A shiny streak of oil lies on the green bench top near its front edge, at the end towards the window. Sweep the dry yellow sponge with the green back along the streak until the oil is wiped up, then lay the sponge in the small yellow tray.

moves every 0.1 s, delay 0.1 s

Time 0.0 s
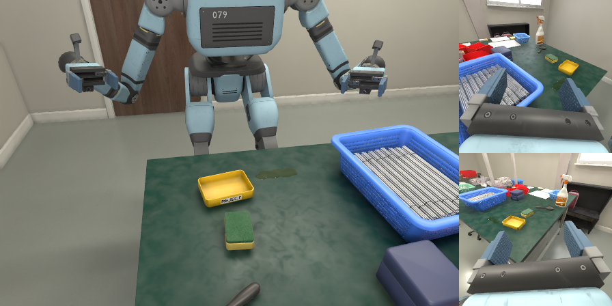C535 R411589457568507427430480432094e390645571 L600596467450507414415513551094e637638595

hold
R504501497501501500500
R509504493503502501500
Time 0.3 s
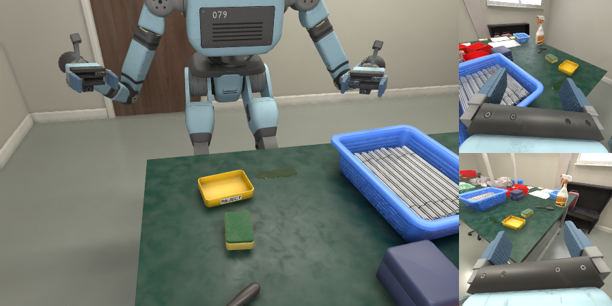C535 R411589457568507427430480432094e390645571 L600596467450507414415513551094e637638595

R518509486506504502500
R528513478509506503500
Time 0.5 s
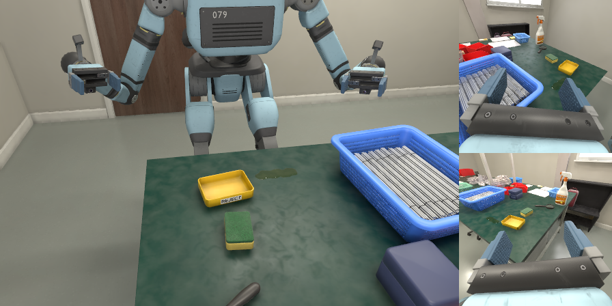C535 R414591455567510426428481433094e390645570 L600596467450507414415513551094e637638595

R535515474511508503500e508501477
R537517472513508503500e514503472
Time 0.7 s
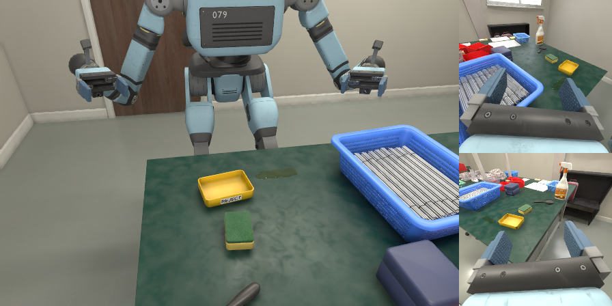C535 R420594449562517424425485435094e390645567 L600596467450507414415513551094e637638595

R538518472513508503500e519502468
R538518471513509504500e524502467
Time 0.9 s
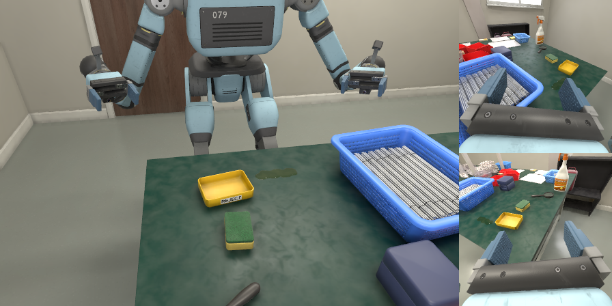C535 R429598443557526422422489439094e393645560 L600596467450507414415513551094e637638594

R538517472513509504500e528502465
R537517472513509503500e531501465
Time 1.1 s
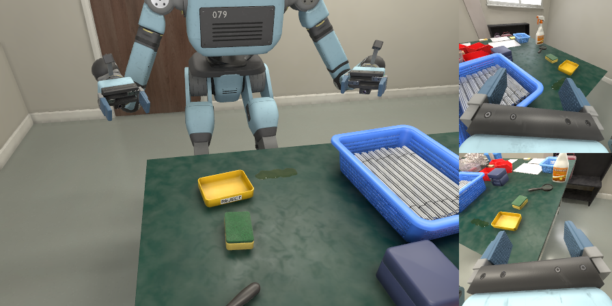C535 R437602436551535422418493443094e398646553 L600596467450507414415513551094e637638595

R538517472513509503500e533499465
R538517472513508504500e535497466
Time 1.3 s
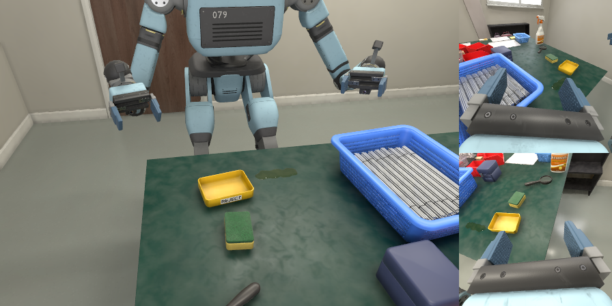C535 R445605430545544422414497448094e404646545 L600596467450507414415513551094e637638594

R538517473513508504500
R538517473512508503500
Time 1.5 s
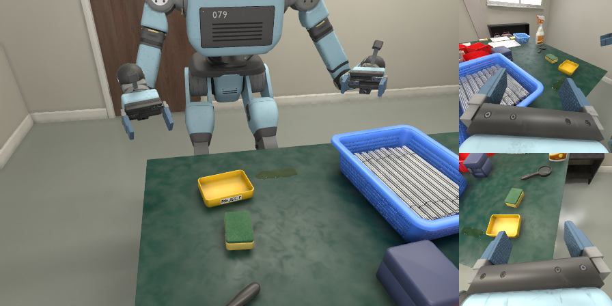C535 R454609424539553425411499453094e412645537 L600596467450507414415513551094e637638594

R538517473512508503500e524487466
R539517473513508504500e507479462
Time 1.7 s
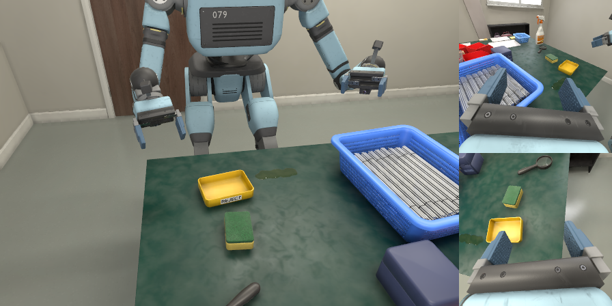C535 R462613417533560428409501459094e420644530 L600596467450507414415513551094e637638595

R538517473513509504500e498472458
R537517473513509503500e498468457
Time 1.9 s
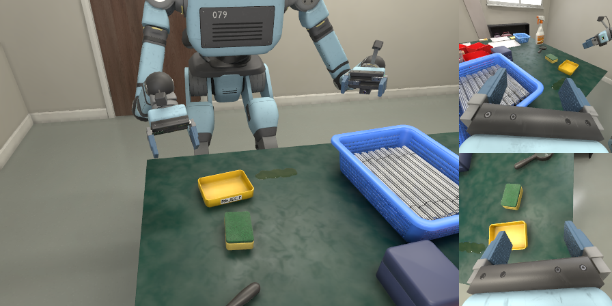C535 R471617411527568432406502465094e422639522 L600596467450507414415513551094e637638594

R537517474513508503500e504465456
R537517474513508503500e510462457
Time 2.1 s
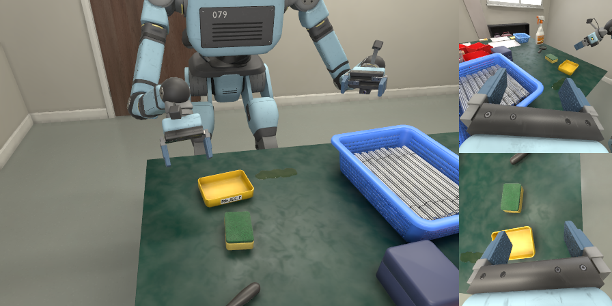C535 R479621405520575437404503472094e422632512 L600596467450507414415513551094e637638595

R537517474513508503500e516459458
R537516474513508503500e524456460
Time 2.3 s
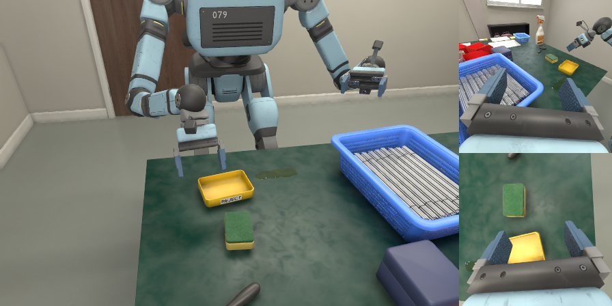C535 R487625399514582444402503479094e424624503 L600596467450507414415513551094e637638594

R537516475512508503500e531453463
R537515475512508503500e538450467
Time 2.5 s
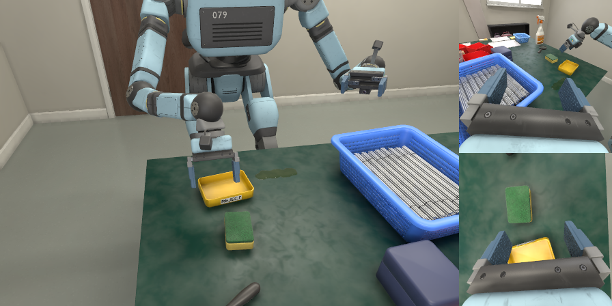C535 R495628393509587452401502485094e429615494 L600596467450507414415513551094e637638594

R529512480510506502500e537456475
R520507487507504501500e528468485
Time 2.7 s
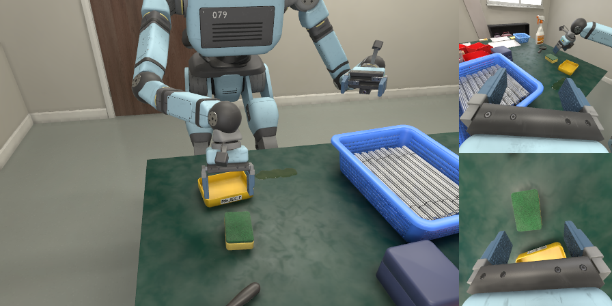C535 R503632388504591459400500491094e437604486 L600596467450507414415513551094e637638594

R510503493504502500500e516481492
R504501498
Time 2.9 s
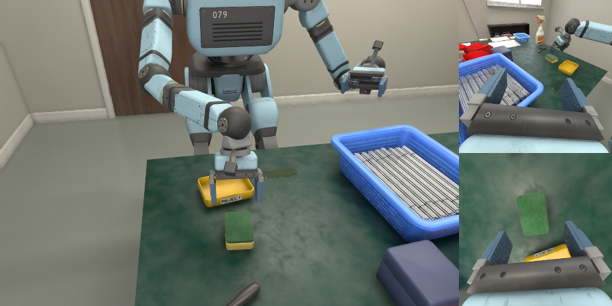C535 R506633385502593463400500494094e444596483 L600596467450507414415513551094e637638594

hold
R500501500
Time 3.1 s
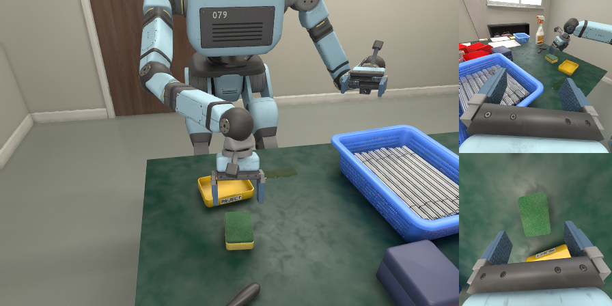C535 R507633385502593463400500494094e445594482 L600596467450507414415513551094e637638594

hold
hold
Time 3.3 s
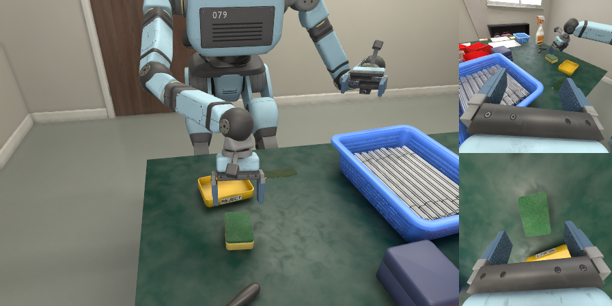C535 R507633385502593463400500494094e445594482 L600596467450507414415513551094e637638594

R500503499
R500508497
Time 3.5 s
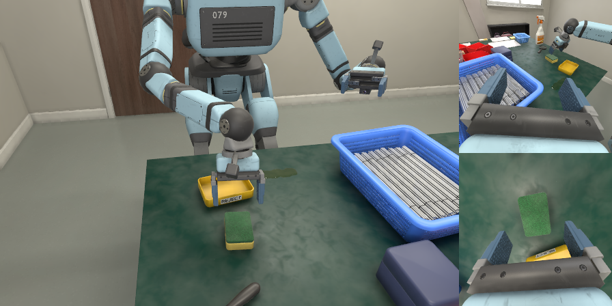C535 R507633385502593463400500494094e445594482 L600596467450507414415513551094e637638594

R501516493e507493498
R502524489500500500496e514490498
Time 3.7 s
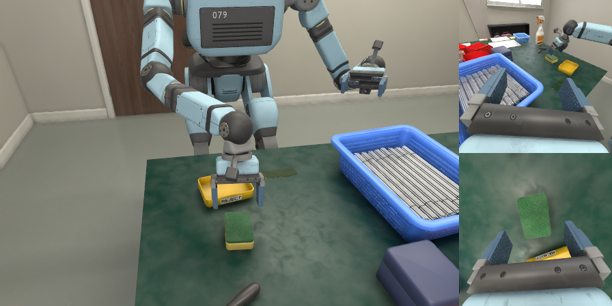C535 R507636384502593463400500494094e446594482 L600596467450507414415513551094e637638594

R501528488
R501527489500500500495
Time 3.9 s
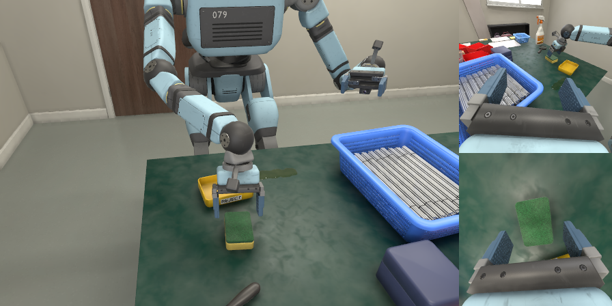C535 R507642381502593464400500494090e449592481 L600596467450507414415513551094e637638594

R501521491
R501514494
